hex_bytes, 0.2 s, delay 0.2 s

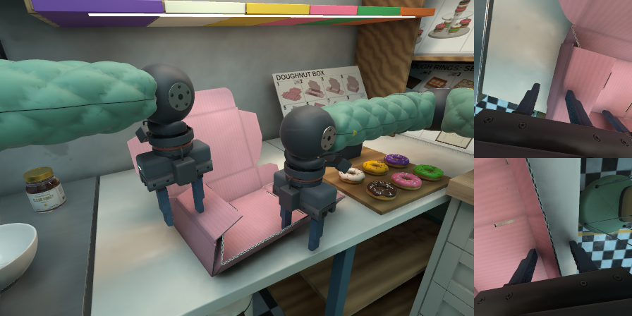R 109 339 389, 0 100 0, 57 0 -82, 60. L -107 266 372, 1 100 1, 82 -1 57, 48. Base. Camera 354, -2 40 91, 100 4 0

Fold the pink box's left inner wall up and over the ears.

7F87E881980080080093F8008008008008008008F1800800800
